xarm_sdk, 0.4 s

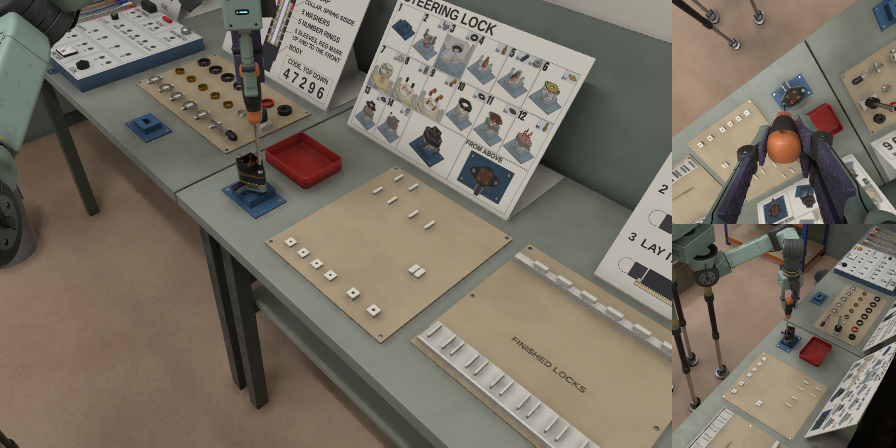R 662 -50 251, 0 0 -100, 65 76 0, 31. Base. Camera 154 -678 682, 55 49 -68, 66 -75 0
arm.set_servo_cartesian([662.4, -49.6, 251.1, -179.9, -0.2, 139.2])
arm.set_gripper_position(221)
base.move(0.0, 0.0, 0.0)

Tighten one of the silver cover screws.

arm.set_servo_cartesian([661.9, -49.3, 254.2, -179.9, -0.1, 187.4])
arm.set_gripper_position(156)
base.move(-0.2, 0.0, 0.0)
